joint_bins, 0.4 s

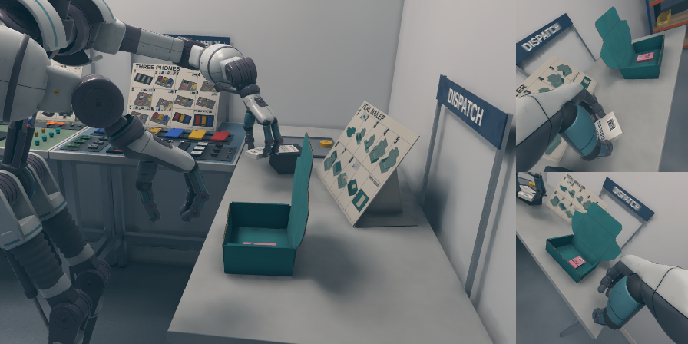R joints 64 106 -62 126 86 -35 7, 483 -493 1049, 0 0 -100, 95 32 0, 36, tips 21 30 153, 30 86 154, 6 86 154. L joints 84 55 -77 119 60 -57 26, 631 118 986, 0 0 -100, -76 65 0, 49, tips 21 -23 153, 30 -91 154, 6 -92 154. Torso joints 516. Base. Camera 672 -1303 1447, -3 93 -36, 100 5 4

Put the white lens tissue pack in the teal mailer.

128 128 128 128 129 128 128 77 128 128 128 128 128 128 128 128 128 132 98 121 137 113 113 147 73 129 128 128 128 128 128 128 128 128 127 128 128 128
